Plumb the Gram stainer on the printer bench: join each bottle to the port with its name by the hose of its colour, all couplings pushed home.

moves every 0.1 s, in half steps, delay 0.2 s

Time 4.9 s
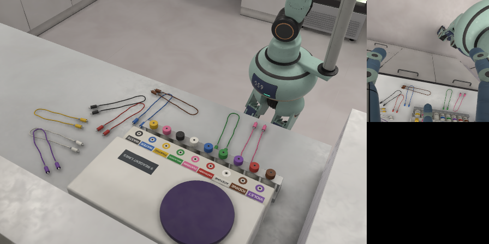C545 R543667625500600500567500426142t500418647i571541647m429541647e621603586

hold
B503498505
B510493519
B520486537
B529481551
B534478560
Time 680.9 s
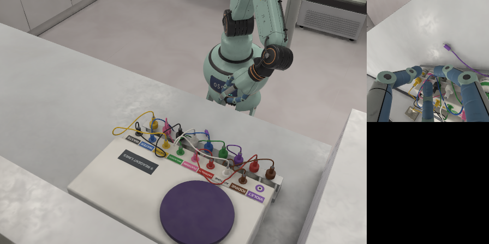C545 R538709492447581525511537408024t500480647i517510647m482510647e562617552

R476560507530494490500
R476566499531494488500
R476574493530494487500
R476576488528494485500
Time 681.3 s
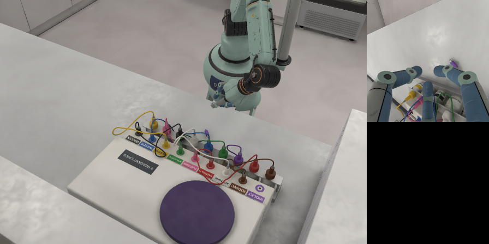C545 R532720496451576541519556420024t500480647i517510647m482510647e559624542

R477576483525492483500
R478572476520492483500
R480562472514494486500
R487546476507496490500
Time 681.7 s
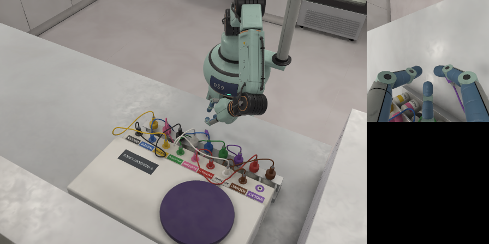C545 R527737494457571556531570435024t500480647i517510647m482510647e555640528

R493532487503498494500
R497516494
hold
hold
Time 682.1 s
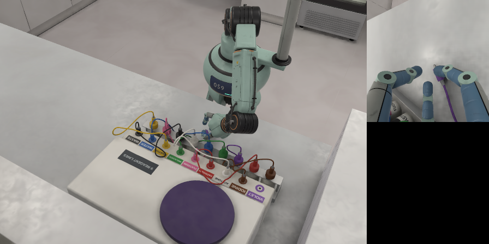C545 R524748489461570560538572441024t500480647i517510647m482510647e552651521

hold
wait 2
R500502500
R499502499
hold
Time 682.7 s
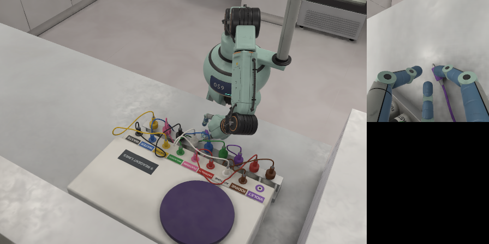C545 R524748489461570560538571441024t500480647i517510647m482510647e552652521

hold
hold
R501500501
R501502501
R503506500
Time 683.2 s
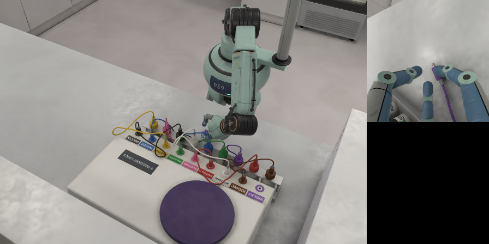C545 R524748489461570560538571441024t500480647i517510647m482510647e552652521

R504510501
R504512501
R501512501500502500500
R500510500
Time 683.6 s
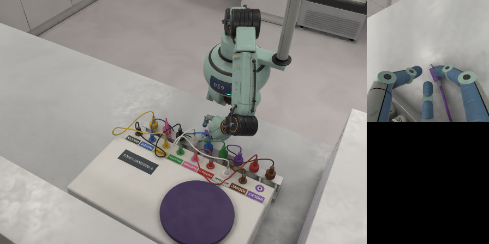C545 R524750489461570560538571441024t500480647i517510647m482510647e552652520

R500510500
R501510499
R501508499
R499504499
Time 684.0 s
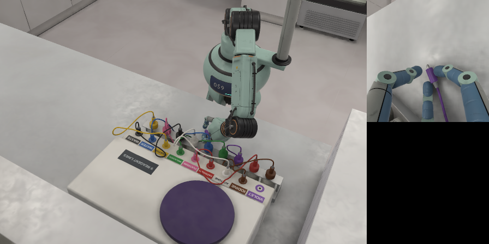C545 R525752489461570560538571441024t500480647i517510647m482510647e552654520

hold
Ri500502500
Rm500502501
Ri500503500
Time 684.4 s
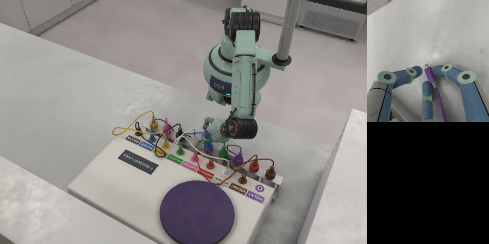C545 R525753489461570560538571441023t500480647i517508646m483509646e552655519

Ri494498501m506498501
Ri493498501m507499501
Rm507499501
Rm508500500
Rm508501500
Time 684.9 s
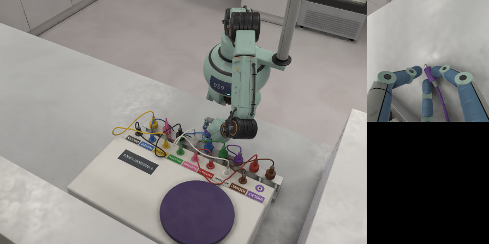C545 R524753489461570560538571441017t500480647i514507647m487507648e552655519

Rm509501500
Rm510501498
hold
Rm508503498
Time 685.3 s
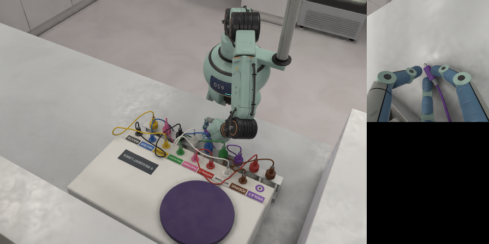C545 R524753489461570560538571441016t500480647i515506648m489505649e552655519

Ri494501498
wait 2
Rt500506500i490497497m505497497
Ri486495494m507497496
hold
Ri488498494
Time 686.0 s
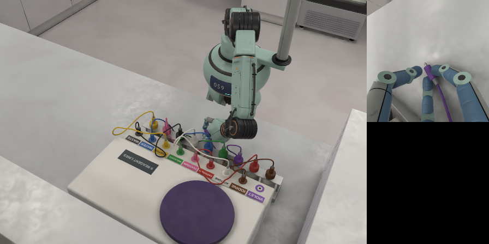C545 R524753489461570560538571441015t500481647i516506649m490505649e552655519

R500500500i490499495
Ri491500496
Rm509498496
hold
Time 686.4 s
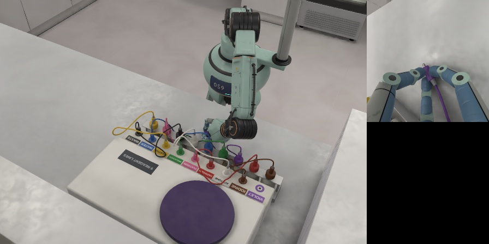C545 R524753489461570560538571441010t500486647i513503647m488504649e552655519

hold
R500496500
R500490500
R500480503497500500500
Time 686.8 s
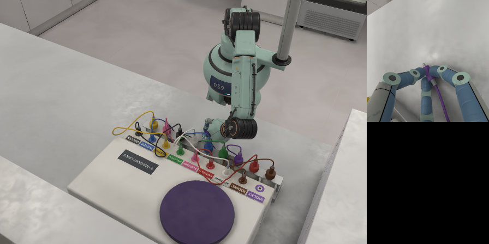C545 R524753489461570560538571441010t500486647i513504647m488503649e552655519

R500466503494500500500
R501442504490500502500
R503420506489500503500
R503412511486500503500
